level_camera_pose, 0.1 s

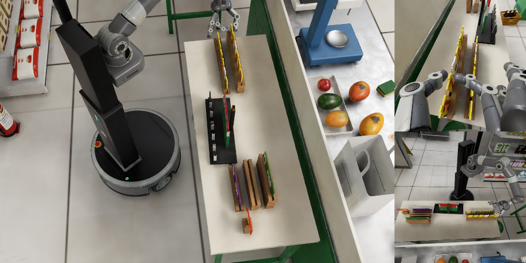R 147 1606 1526, 27 63 -73, -96 11 -25, 14, tips 0 -41 176, 30 103 172, 0 -4 167, -30 103 172. Base. Camera 1798, -1 87 49, 100 1 0
R537902632527563427404511475014t500500500i500500500m500500500r500500500 B500500500

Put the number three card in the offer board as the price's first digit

R538903642527563427404512475014
